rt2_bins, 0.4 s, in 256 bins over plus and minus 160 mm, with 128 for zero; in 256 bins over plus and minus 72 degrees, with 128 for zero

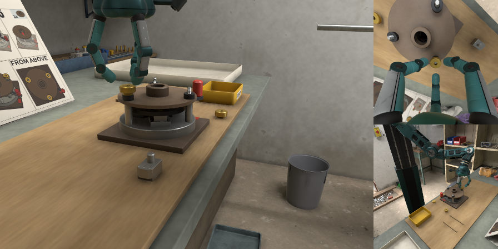R 439 317 136, 0 0 -100, -34 94 0, 38, tips 0 -27 153, 24 14 153, -24 14 153. Base. Camera 21 681 237, 58 -74 -34, -78 -62 2

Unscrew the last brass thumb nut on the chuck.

0 129 128 121 128 128 139 189 128 128 128 128 128 128 128 128 128 128 128 128
